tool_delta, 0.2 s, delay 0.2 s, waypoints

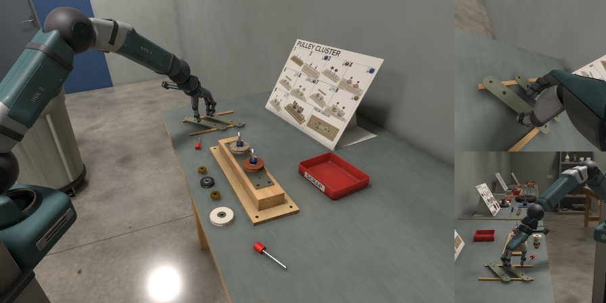R -122 464 1059, 0 100 0, 58 0 82, 47, tips 15 16 124, 21 77 125, 4 79 125. Base. Camera 505, -3 51 86, 100 7 0

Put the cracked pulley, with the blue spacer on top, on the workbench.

R475486456500500500501t500500500i501500500m499500500 B500500501
